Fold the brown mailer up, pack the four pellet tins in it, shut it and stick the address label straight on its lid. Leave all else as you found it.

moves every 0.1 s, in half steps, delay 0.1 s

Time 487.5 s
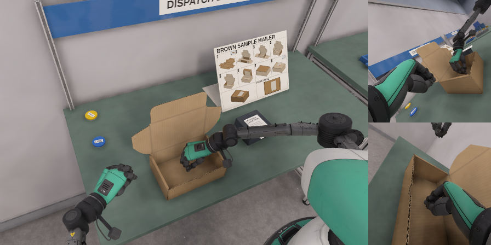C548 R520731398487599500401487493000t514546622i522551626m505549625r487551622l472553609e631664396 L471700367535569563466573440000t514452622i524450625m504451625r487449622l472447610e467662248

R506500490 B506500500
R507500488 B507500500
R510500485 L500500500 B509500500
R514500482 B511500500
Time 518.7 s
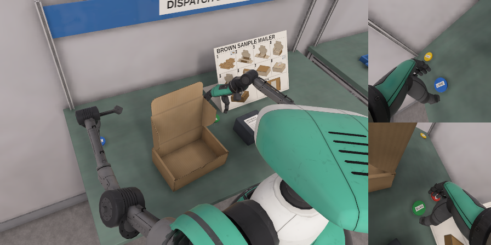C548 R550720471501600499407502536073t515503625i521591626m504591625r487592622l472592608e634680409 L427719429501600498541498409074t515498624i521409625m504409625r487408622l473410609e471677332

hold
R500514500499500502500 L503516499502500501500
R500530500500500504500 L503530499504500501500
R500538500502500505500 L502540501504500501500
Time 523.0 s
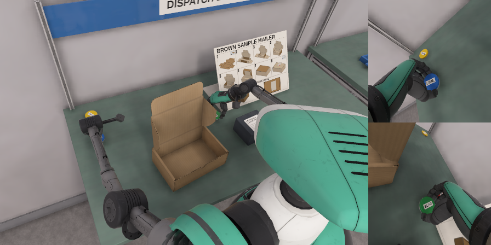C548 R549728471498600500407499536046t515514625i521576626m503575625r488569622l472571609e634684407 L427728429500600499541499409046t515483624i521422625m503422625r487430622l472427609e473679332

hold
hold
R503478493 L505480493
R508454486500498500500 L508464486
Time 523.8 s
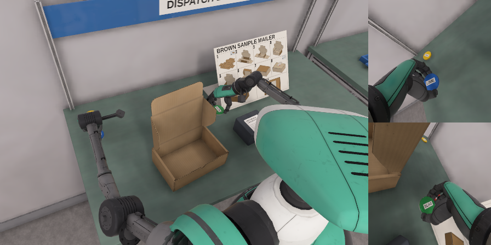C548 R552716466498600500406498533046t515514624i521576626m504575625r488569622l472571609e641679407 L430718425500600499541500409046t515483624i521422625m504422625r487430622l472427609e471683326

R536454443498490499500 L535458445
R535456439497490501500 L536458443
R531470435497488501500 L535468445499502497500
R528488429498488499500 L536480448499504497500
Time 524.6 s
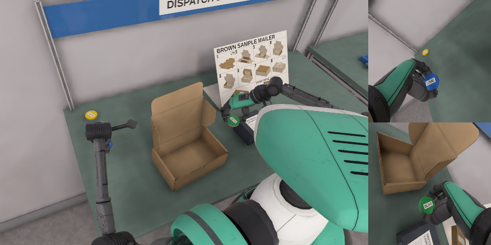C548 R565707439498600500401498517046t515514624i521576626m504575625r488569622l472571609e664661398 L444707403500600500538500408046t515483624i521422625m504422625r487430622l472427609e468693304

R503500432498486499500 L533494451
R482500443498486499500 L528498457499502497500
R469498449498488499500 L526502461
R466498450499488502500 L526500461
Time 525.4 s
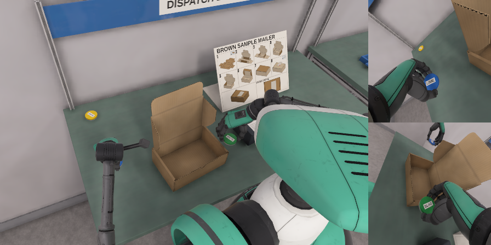C548 R555707416498600499400498498046t515514624i521576626m504575625r488569622l472571609e661667399 L456706385500600500536500407046t515483624i521422625m504422625r487430622l472427609e470697288

R448502473500488500500 L520500476
R448504475500486500500 L520500476500502500500
R447504472500486500500 L519500473
R448506473500488500500 L519500473498502499500
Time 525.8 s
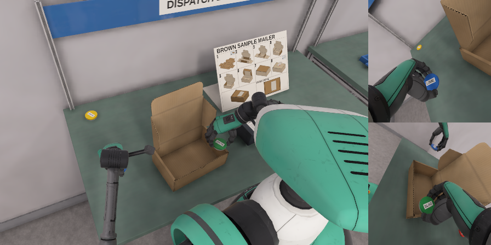C548 R544708411499600499401499488046t515514624i521576626m504575625r488569622l472571609e649679402 L460706380500600500535500406046t515483624i521422625m504422625r487430622l472427609e471697282

R454518481500490500500 L520500476498502499500
R459534490 L522498478500504500500
R461544495499496502500 L522498478
R465542497499496502500 L520498478
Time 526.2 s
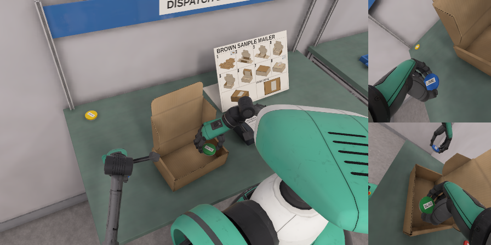C548 R535714408499600499401499483046t515514624i521576626m504575625r488569622l472571609e640685403 L464706375500600500533500406046t515483624i521422625m504422625r487430622l472427609e472697277

R479540498 L518500481
R492538499 L517500485
R501540498 L516500487
R500538500 L518500488
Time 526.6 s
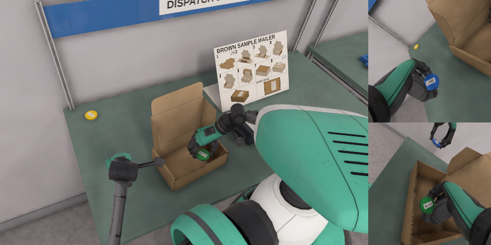C548 R532722408499600498402499482046t515514624i521576626m504575625r488569622l472571609e637689401 L467706372500600500533500406046t515483624i521422625m504422625r487430622l472427609e473697274

R500540500 L516498487
R500538500 L516498487498502499500
R500530500 L513500490
R502520501 L509500495
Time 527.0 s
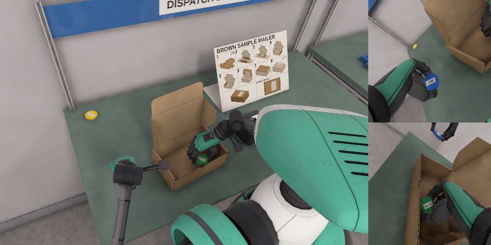C548 R532730408499600498402498482046t515514624i521576626m504575625r488569622l472571609e638690399 L471706369500600499532499405046t515483624i521422625m504422625r487430622l472427609e474697272

R500514500 L505500498
R500514500 L505498498
R500514500 L508500497
R502514501 L508500497
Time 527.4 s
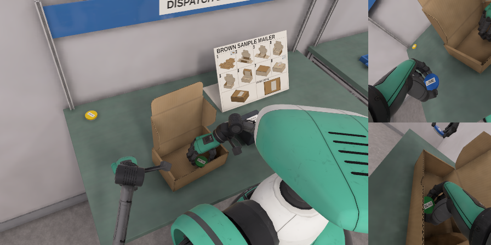C548 R532733408499600498402498482046t515514624i521576626m504575625r488569622l472571609e638691399 L472706369500600499533499405046t515483624i521422625m504422625r487430622l472427609e474698271

hold
R501504498
hold
hold
Rt502511499i500493499m500496499
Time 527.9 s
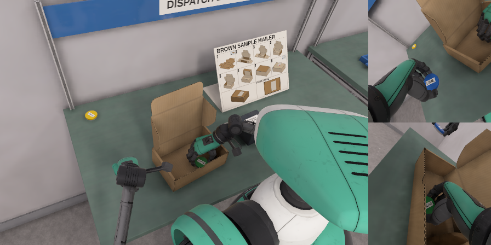C548 R532734408499600499402499482047t515514624i522576626m504576625r488569622l472571609e638691399 L472706368500600499532499405046t515483624i521422625m504422625r487430622l472427609e474698271

R500502500t500504500i500498500m500499500
R500500500t500499500i500501500m500501500r500501500
R501498498t500499500i500501500m500501500r500502500l500502500
Rt500498500i500502500m500502500r500503500l500503500
Rt500498500i500502500m500503500r500503500l500504500
Rt500495500i500507500m500507500r500507500l500507500
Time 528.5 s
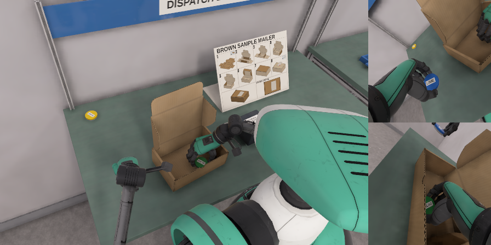C548 R532734408499600499402498482051t515511624i522578626m504578626r487571622l472573609e638691399 L472706368500600499532499405046t515483624i521422625m504422625r487430622l472427609e474698271

Rm500507500r500512500l501510500
Rt500498500r500512500l500512500
R500494500t500501500
R500478500 L506500500
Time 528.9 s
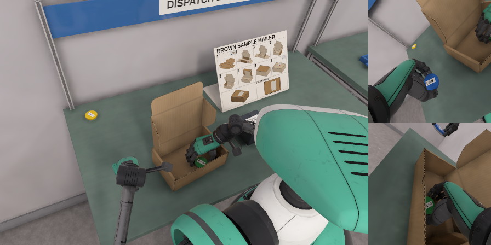C548 R532734408499600499402498482061t514508624i522584626m504585626r487584622l472586609e638691399 L472706368500600499532499405046t515483624i521422625m504422625r487430622l472427609e474698271

R500458500 L511502500
R500450500 L514502501
R500448500 L514502503
R500450500 L512500503
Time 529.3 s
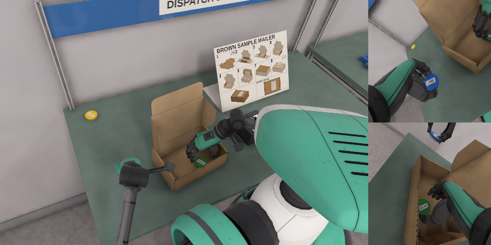C548 R532724408498600499402498482060t515509624i522584626m504585626r487585622l472587609e638689401 L475707369500600499532499405046t515483624i521422625m504422625r487430622l472427609e475698272

R502448501 L514502503t500483497i500511498m500507498
R511448500 L517502505
R524450499500504500500 L521502506
R531452497 L525500508502500501500
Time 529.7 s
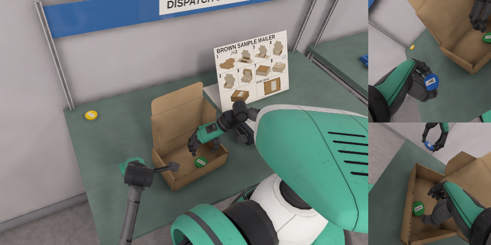C548 R535714408498600499401498483060t515509624i522584626m504585626r487585622l472587609e639686403 L478708370500600499533499405046t514483624i521423625m503422625r487430622l472427609e476699273

R534456501500506500500 L526500510
R543470511500510500500 L531500515
R554486522500512500500 L536502517
R561496526500514500500 L542500519
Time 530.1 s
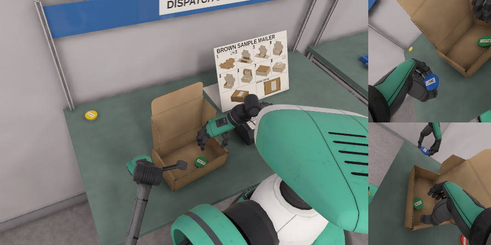C548 R543707410498600499401498490060t515509624i522584626m504585626r487585622l472587609e649679402 L485708372500600500533500405046t514483624i521423625m503422625r487430622l472427609e477701277

R562496527498514499500 L542500519
R560496528498514499500 L542500519t502482497i500511499
R556496531500514500500t500499500r500501500 L540502518
R545498539501516498500 L542502523
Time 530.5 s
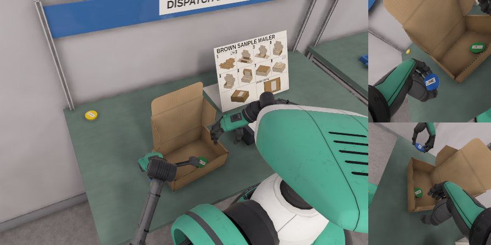C548 R556707416498600499400498500060t514509624i522584626m504585626r487585622l472587609e662666398 L493708376500600500533500405046t515483624i522422626m503422625r487430622l472427609e479703284

R535500548501518498500i499501499m500501499r500502500l500501500 L545502529
R530500555498518499500r500501500 L545500533500498500500
R530502555500518500500t501499500i500502500m500501500r500501500l500501500 L547500534
R530500555500518500500 L548500532501498498500t501484497i499511498
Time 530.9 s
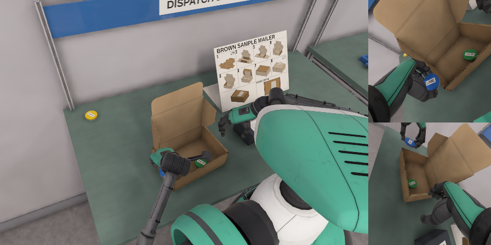C548 R563707426498600499401498513062t515508624i521585625m504586625r487586622l472588609e667655397 L503709382500600499534499406046t515483624i522422626m504422625r487430622l472427609e483706293

R524500553500518500500m500501500r500501500l500501500 L546500531501498498500
R503502553500514500500t500499500 L542500534500496500500
R480504555500512500500m500501500 L540500540500496500500
R467504556500510500500 L537500541500494500500t502482497
